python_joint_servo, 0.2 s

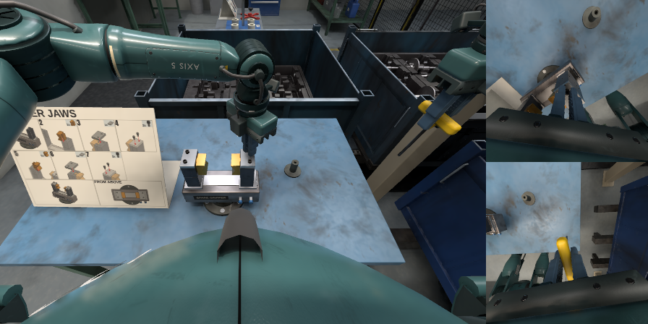R joints 101 73 -80 109 -80 108 -151, 392 -358 331, 0 0 -100, 17 -99 0, 16. L joints 99 10 -102 89 -81 80 -153, 442 -21 206, 0 0 -100, -77 -64 0, 9. Torso joints 403. Base. Head -1 51. Camera 106 -1 565, 63 -1 -77, -1 -100 0
right.servo_j([1.768, 1.269, -1.402, 1.909, -1.393, 1.889, -2.641])
right.gripper.move(0.016)
left.servo_j([1.732, 0.173, -1.781, 1.547, -1.407, 1.393, -2.671])
left.gripper.move(0.009)
torso.move(0.403)
base.move(0.000, 0.000, 0.000)
head.move(-0.011, 0.884)

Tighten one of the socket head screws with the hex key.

right.servo_j([1.768, 1.268, -1.402, 1.909, -1.392, 1.889, -2.640])
right.gripper.move(0.000)
left.servo_j([1.732, 0.177, -1.781, 1.550, -1.407, 1.391, -2.648])
left.gripper.move(0.000)
head.move(-0.011, 0.883)
